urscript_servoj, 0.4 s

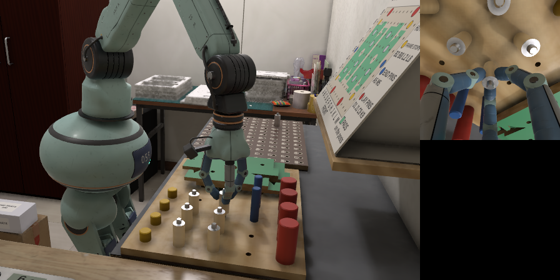R joints 40 38 96 4 43 -151, 406 -347 949, 0 0 -100, -31 95 0, 15, tips 0 -15 145, 14 8 145, -13 8 145. Torso joints 320. Base. Camera 500 -1054 1311, -17 93 -32, 98 19 3
servoj([0.7042, 0.6585, 1.6755, 0.0705, 0.7512, -2.6433])
rq_move(228)
set_thumb([0.000, -0.015, 0.145])
set_index([0.014, 0.008, 0.145])
set_middle([-0.013, 0.008, 0.145])
set_torso([0.320])
set_base([0.000, 0.000, 0.0000])

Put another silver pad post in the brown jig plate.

servoj([0.6399, 0.5544, 1.7558, 0.0634, 0.7724, -2.5732])
rq_move(217)
set_thumb([0.000, 0.012, 0.128])
set_index([-0.019, -0.010, 0.119])
set_middle([0.020, -0.011, 0.118])
